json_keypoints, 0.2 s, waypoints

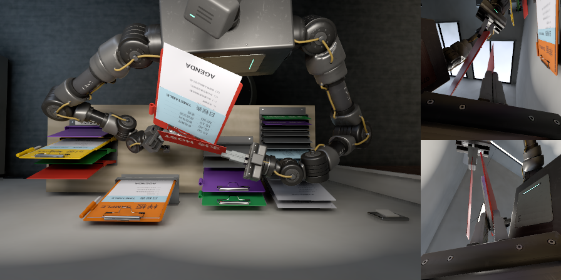R 324 -183 1191, -9 77 63, -72 38 -57, 12. L 406 -19 1255, -32 -95 0, 92 -31 25, 0. Base. Camera 391 -56 2106, -4 -1 -100, 6 100 -1
{"right": {"points": [334.7, -275.6, 1115.9, 335.7, -188.8, 1200.3, 312.7, -176.6, 1182.1]}, "left": {"points": [445.0, 94.8, 1255.2, 415.6, -22.0, 1257.5, 397.3, -15.7, 1252.6]}, "base": [0.0, 0.0, 0.000]}

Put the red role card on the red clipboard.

{"right": {"points": [334.1, -274.9, 1116.0, 331.2, -186.5, 1197.7, 316.6, -178.7, 1186.2]}, "left": {"points": [434.3, 57.1, 1258.5, 389.6, -54.7, 1259.7, 372.0, -45.8, 1256.5]}}
